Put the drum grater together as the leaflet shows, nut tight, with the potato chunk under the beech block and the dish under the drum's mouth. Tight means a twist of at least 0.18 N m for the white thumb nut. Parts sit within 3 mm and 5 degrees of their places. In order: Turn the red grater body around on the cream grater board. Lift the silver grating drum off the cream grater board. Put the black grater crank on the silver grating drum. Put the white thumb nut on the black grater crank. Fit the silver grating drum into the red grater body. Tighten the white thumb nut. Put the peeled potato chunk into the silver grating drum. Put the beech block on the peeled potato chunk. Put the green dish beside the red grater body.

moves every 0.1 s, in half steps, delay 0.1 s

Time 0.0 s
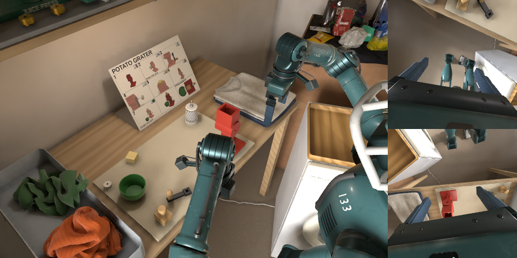C543 R564647422499600502444501417110e619625460 L511668354501600501556499583110e496637285

hold
B503501496
B510503487
B519507474
B529510461
B537512450
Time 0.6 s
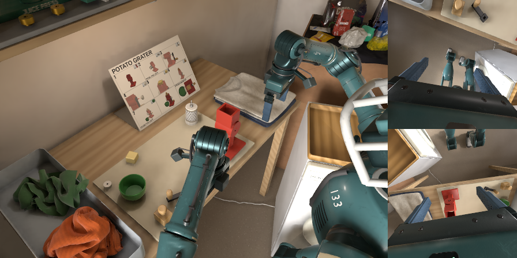C543 R563647427499600502439501421110e620625460 L507668361500600501561499580110e489637291

B544513441
B549515434
B552516429
B554516427
B554515427
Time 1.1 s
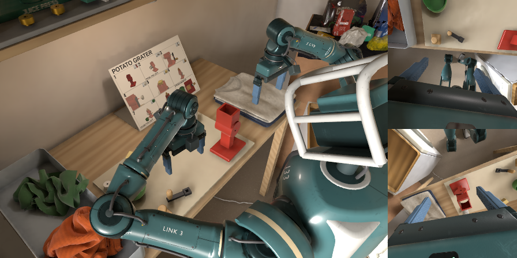C543 R562647446500600502421501438110e625625464 L491668397501600501578499562110e459637330

B552515430
B548514434
B543513442
B536511451
B528509462
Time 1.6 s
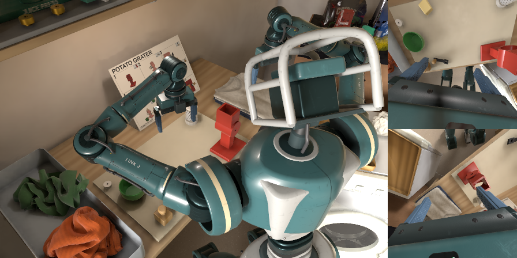C543 R566648466500600502408501460110e632625467 L485668436501600500591499541110e436637381

B518506474
B509503487
hold
hold
hold
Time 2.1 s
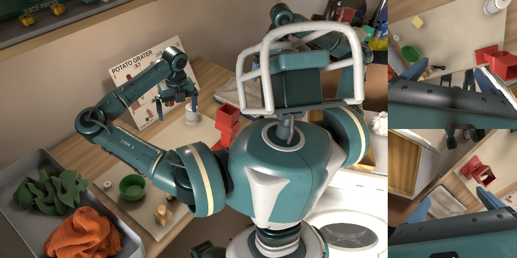C543 R568647471500600502406501466110e635625468 L485668446501600500594499535110e432637399

hold
R497502501500500500472 L501502503500500500470
R488510497500494500500e496494499 L503510517500504500500e506494506
R476522493500488500500e491486499 L506520538500508500500e512484515
R453538488500478500500e480476501 L512532568500514500500e528478533
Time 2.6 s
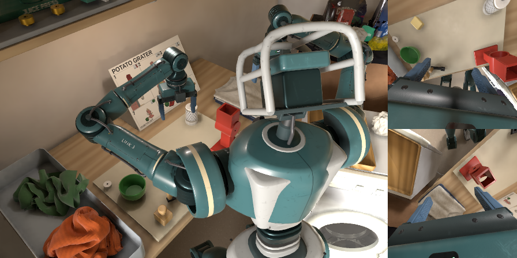C543 R566649470500600502407501463097e634625468 L486669448501600500595499533095e433636399

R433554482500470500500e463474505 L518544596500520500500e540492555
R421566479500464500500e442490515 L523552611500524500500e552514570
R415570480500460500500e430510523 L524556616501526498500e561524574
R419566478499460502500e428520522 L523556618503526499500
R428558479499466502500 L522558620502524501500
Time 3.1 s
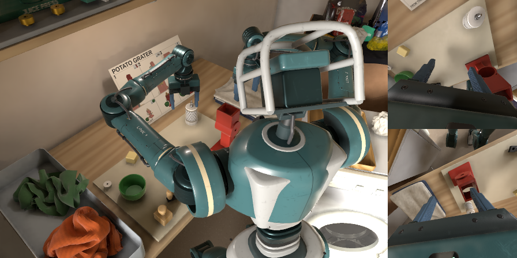C543 R544667464500600502426501433082e617623472 L492684480501600499599499510080e449638419

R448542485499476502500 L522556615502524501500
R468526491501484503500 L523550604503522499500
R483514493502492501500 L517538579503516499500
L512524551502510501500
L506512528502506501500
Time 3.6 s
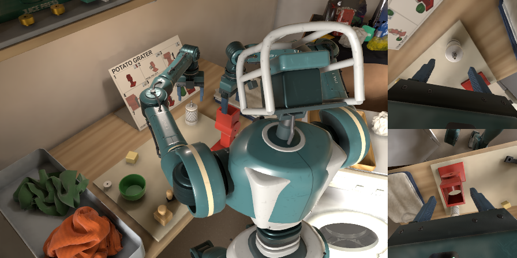C543 R536674462500600502436502423082e609626474 L497696504501600499600499493080e473644433

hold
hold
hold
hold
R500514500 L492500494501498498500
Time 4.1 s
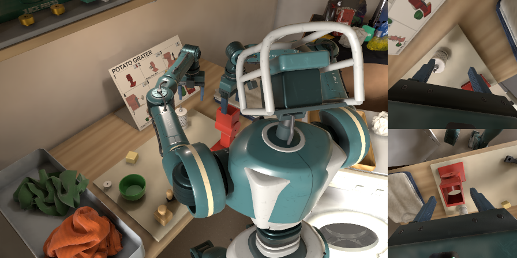C543 R536674462500600502436501423082e609626474 L497696506501600499600499492080e475645433

R500532500 L480500487
R498552499 L468502479500496500500
R497566501499500502500 L460502474500494500500e449492479
R498560499 L465502477500494500500e457492479
R500544500500500500500 L477500485
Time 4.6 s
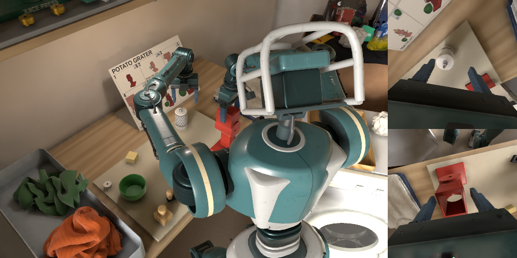C543 R536686462499600501436501423082e609631475 L490696501501600500600499496080e465644430

R500530500 L488500492500498500500
R500520500
R500510500
hold
R500500500
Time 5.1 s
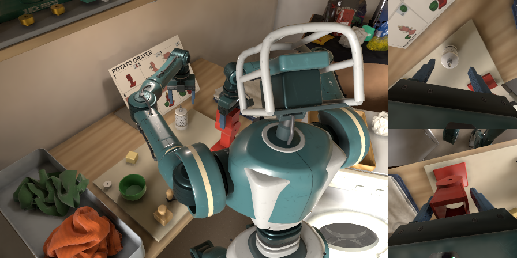C543 R536693462499600501436501423082e609635476 L488697499501600500600499497080e461644428

R500500500500500500460
hold
hold
hold
hold
hold
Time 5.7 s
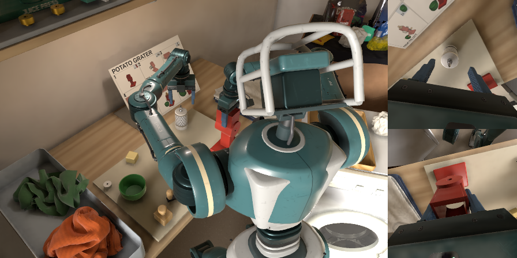C543 R536693462500600502436501424056e609635476 L488697499501600500600499497080e461644428

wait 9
R498496499
R498492499
R498486499
R498482499
R500478500e499482497
hold
hold
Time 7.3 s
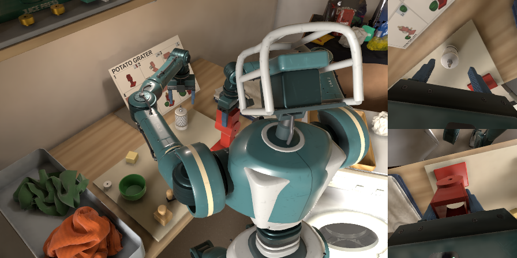C543 R536692462500600501436501423055e609634476 L487697500501600500600499497080e461644428

R498482499
hold
hold
R501484498
hold
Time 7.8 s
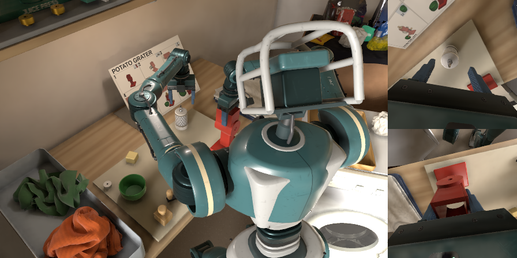C543 R536692462499600501436501423056e609634476 L487697499501600500600499497080e461644428

L501498496
hold
hold
hold
L496508495500506500500
L492522490500510500500
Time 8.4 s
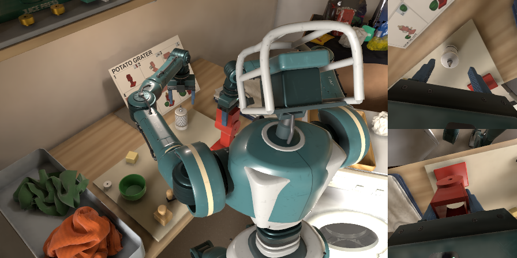C543 R536692462499600501436501423056e609634476 L487697499501600500600499497080e461644427

L491546492500508500500
L495566497
L498564499500502500500
L501550498
L502536497
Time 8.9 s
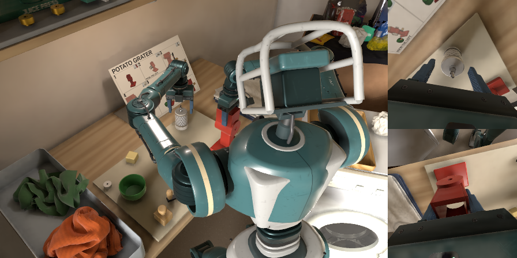C543 R536692462499600501436501423056e609634476 L486710498501600500600499491080e459651427

L502522497
L499510497
hold
hold
L501498498500500500460
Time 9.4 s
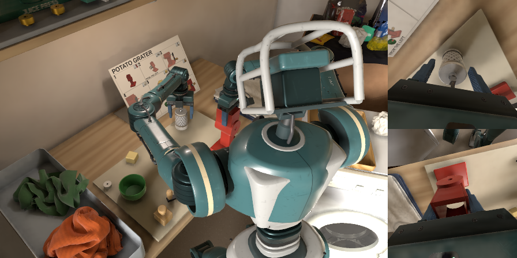C543 R536692462499600501436501423056e609634476 L486716498501600500600499491080e460654427

hold
hold
hold
hold
hold
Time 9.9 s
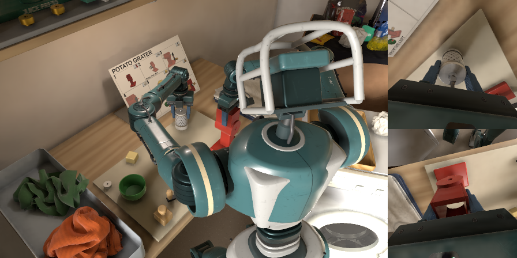C543 R536692462499600501436501423056e609634476 L486716498501600500600499491054e460654427

L501496498
L501488498
L501474498
L499456497
L499444497
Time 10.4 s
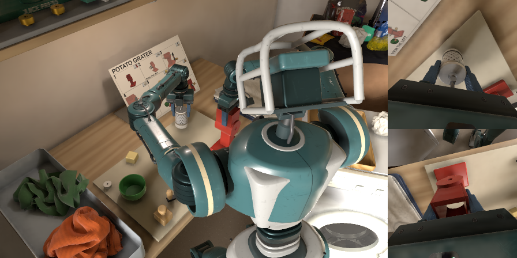C543 R536692462499600501436501423056e609634476 L486712498501600500600499491054e460653427

L499452497
L498468499
L498484499
L501492498
hold
